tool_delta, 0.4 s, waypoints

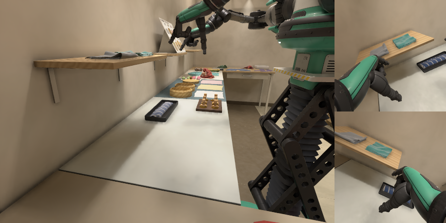R 126 13 957, -21 94 -26, -96 -15 24, 71, tips 15 -12 123, 15 106 124, 6 43 74, -10 40 66, -21 39 60. L 65 -13 663, -6 92 38, 95 17 -26, 71, tips 15 12 123, 15 -103 125, 7 -44 74, -10 -40 66, -21 -39 60. Base. Camera 406, 0 33 94, 100 0 0

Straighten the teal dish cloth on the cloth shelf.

R493493509504497502501t500500500i500500500m500500500l500500500 L489510501497498498501t500500500i500497499m500500500r500500500l501500499 B500500500
